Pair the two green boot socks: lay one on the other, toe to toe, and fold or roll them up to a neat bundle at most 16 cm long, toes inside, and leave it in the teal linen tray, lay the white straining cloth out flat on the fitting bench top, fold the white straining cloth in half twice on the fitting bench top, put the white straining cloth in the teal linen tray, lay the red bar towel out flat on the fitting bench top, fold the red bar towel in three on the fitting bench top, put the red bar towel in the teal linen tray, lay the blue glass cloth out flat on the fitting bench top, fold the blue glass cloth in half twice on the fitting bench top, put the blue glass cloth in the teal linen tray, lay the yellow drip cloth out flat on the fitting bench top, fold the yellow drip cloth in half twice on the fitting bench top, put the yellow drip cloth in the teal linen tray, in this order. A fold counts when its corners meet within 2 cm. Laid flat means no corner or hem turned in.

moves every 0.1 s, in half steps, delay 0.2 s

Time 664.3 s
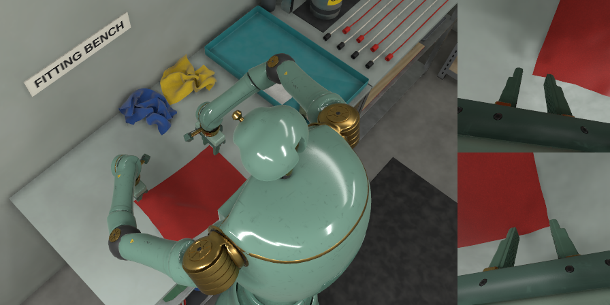C561 R490885468500600502432499574046e553784474 L425884420495600502568505427037e445806345

R526418461498490497500 L562396493509512498500
R532418456498490497504 L566400481506512498505
R541420454 L567402469506510498500
R545420454499492498497 L568406461504508499503
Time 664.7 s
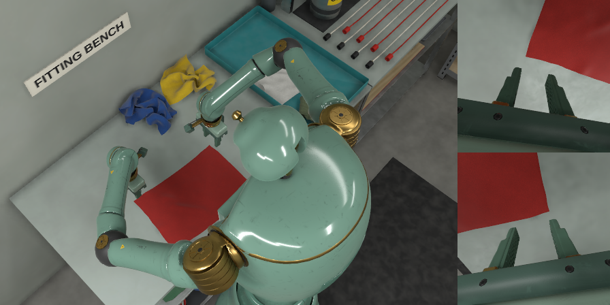C561 R492868466500600502431499572047e557773478 L427867415497600500570502429042e439800339

R550422450 L568412451502508499500
R554430449 L568422444502506499500
R555438451499494496500e502470499 L565432441502504499500
R552446453 L561442441502504499503
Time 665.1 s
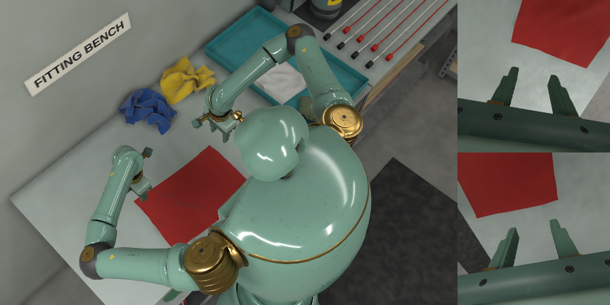C561 R500851459499600502429498571047e565761481 L435850405497600500571502430045e432793328

R544460459499496498500 L553454450
R536476468499496498500 L541470462499504498500
R521490482 L529484478
R511500492
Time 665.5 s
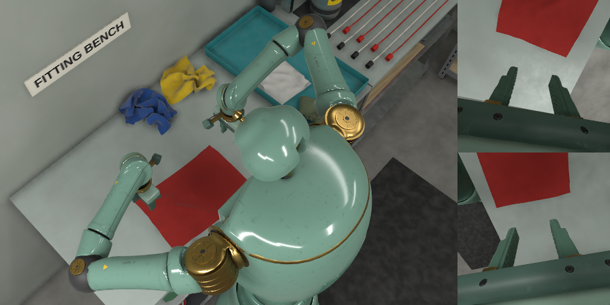C561 R509840451499600501428498569047e571753482 L444840393497600501572503430048e429785318

hold
hold
hold
hold
hold
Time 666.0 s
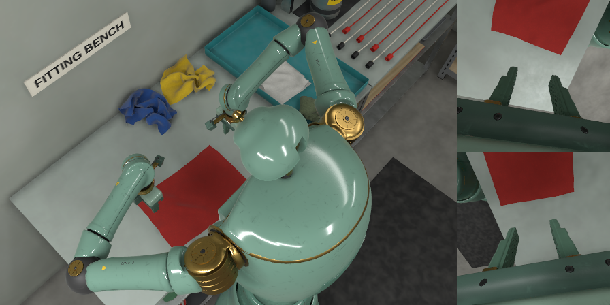C561 R510839450500600501427499568047e572752482 L446838392498600500571502430048e428784317

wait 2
R496506505502494499500 L518506497501494502500
R485512514502486499500 L531514494501486502500
R476520518500478500500 L544522492500478500500
R470528523500472500500 L557526489500474500500
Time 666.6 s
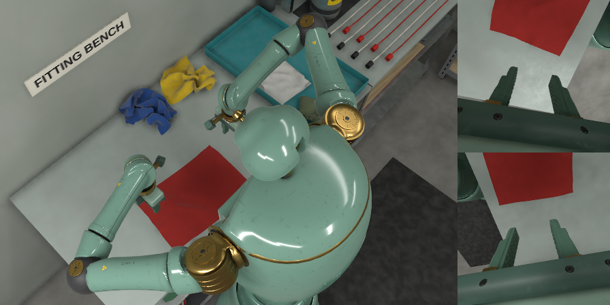C561 R509839451500600501425500566047e572752482 L447839391497600501573502432048e428784317

R462532526500466500500 L567530489500468500500
R459534526500462500500 L573534490498464501500
R460536523500462500500 L572538493498464501500
R463536518498462501500 L572538496500464500500
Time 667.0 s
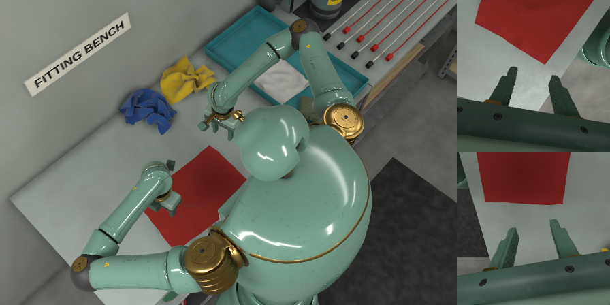C561 R501845457501600500412501548047e567757481 L459845389498600500586502449048e429787319

R464536509498460501500 L568538501500464500500
R467538500498458501500 L566536508500464500500
R470538490498458501500 L563540510500462500500
R475536484500458503500 L560542513500462500500e528544541
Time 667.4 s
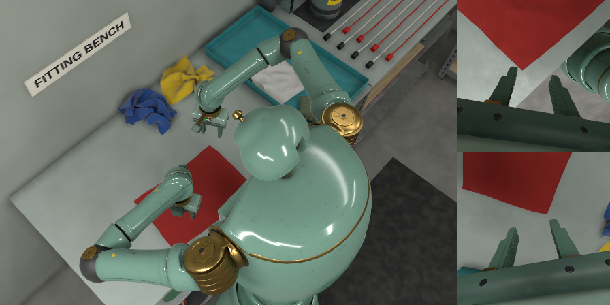C561 R491853462501600499402501522047e561764480 L473853389498600500597502474048e432793327

R477536472498458501500 L559542518501464502500
R479536466498458501500e434552462 L558538524501464502500
R480534457497456502500 L557536532501464502500
R484532455497456502500 L556536538500464500500
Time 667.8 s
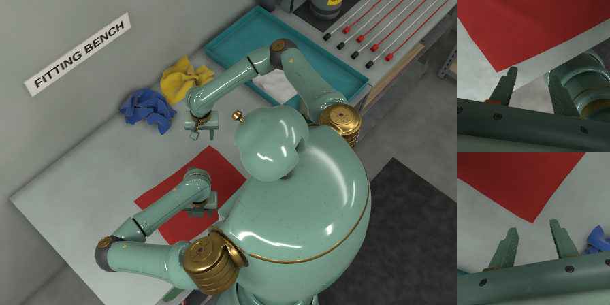C561 R484861462501600499400501494047e554772477 L484862393498600500600502502048e438801336

R485532451497456500500 L554536539500462500500
R486534448497454500500 L550536540501462502500
R486536445496454501500 L546540541501464502500
R488538444496454501500 L543544540503464500500
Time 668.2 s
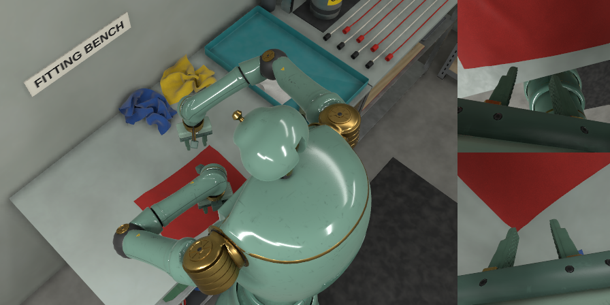C561 R478869458501600498406500467047e547778472 L495869401498600499595502530048e447808346

R491542442495454504500 L538546537503464500500
R494546439495454504500 L532550533501464502500
R499552438494460502500 L524556525500470500500
R500552437494468502500 L516560518500480500500
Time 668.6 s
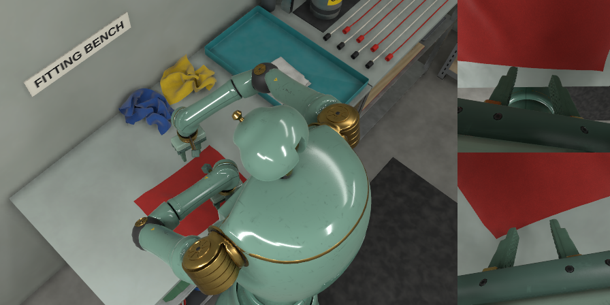C561 R474879454501600497419499442047e541786466 L503879410497600499584502555048e458814354

R500542437495474504500 L507554510503486500500
R504526439495478504500 L502542503503490500500
R505508441 L503524500
hold
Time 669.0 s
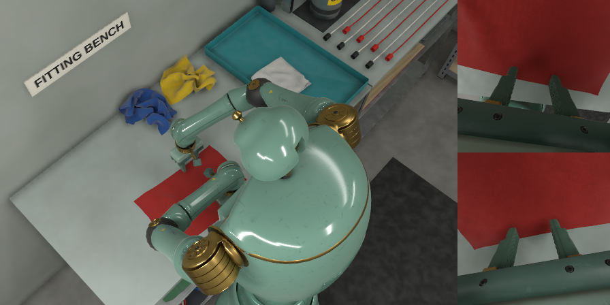C561 R472891452502600497428499431047e538795459 L506891414498600499574502567048e466820355

hold
hold
hold
R507486437 L502500496498500501500
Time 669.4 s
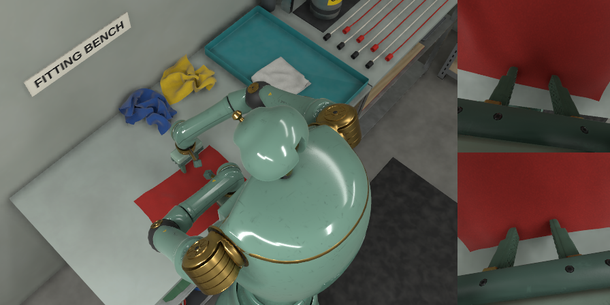C561 R472892452502600497429499430047e537797457 L506893414498600500573502568048e468821355

hold
R505484436
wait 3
L505502496
R508488434 L505504496
R506490435 L502506496
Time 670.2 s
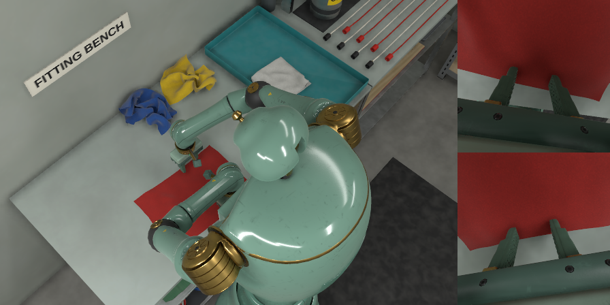C561 R471892452502600498428500430047e537797457 L506892414498600499573502568048e468821355

R506492435 L502506496
R506492435 L502506496
R506490435 L503506498
R507490432 L502508496
